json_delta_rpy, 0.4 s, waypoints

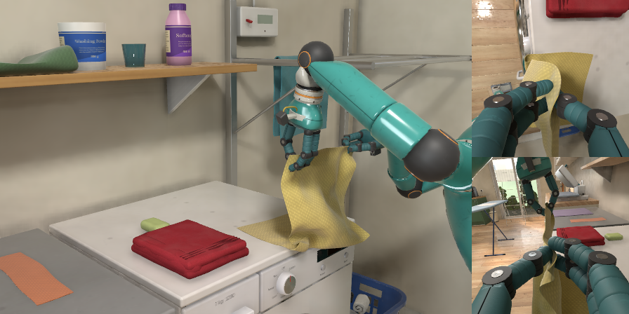R 308 314 1051, 3 100 -8, 100 -3 -2, 0, tips 0 -6 146, 12 6 147, -12 7 148. L 306 542 1052, 23 -3 -97, 97 -9 23, 0, tips 0 5 147, 12 -5 147, -12 -4 148. Camera -362 1394 1317, 69 -69 -23, -71 -71 0

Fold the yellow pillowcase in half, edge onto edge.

{"right": {"position": {"x": 41.2, "y": -0.6, "z": -42.8}, "rotation": {"roll": -2.6, "pitch": 14.5, "yaw": -5.9}, "thumb": {"thumb_x": 0.0, "thumb_y": 15.6, "thumb_z": -7.9}, "index": {"index_x": 0.0, "index_y": -11.4, "index_z": -5.9}, "middle": {"middle_x": 0.0, "middle_y": -12.6, "middle_z": -6.2}}, "left": {"position": {"x": 42.3, "y": -0.4, "z": -37.7}, "rotation": {"roll": 1.1, "pitch": 8.0, "yaw": -0.1}, "thumb": {"thumb_x": 0.0, "thumb_y": -16.9, "thumb_z": -8.7}, "index": {"index_x": 0.0, "index_y": 11.3, "index_z": -5.2}, "middle": {"middle_x": 0.0, "middle_y": 13.8, "middle_z": -6.5}}}
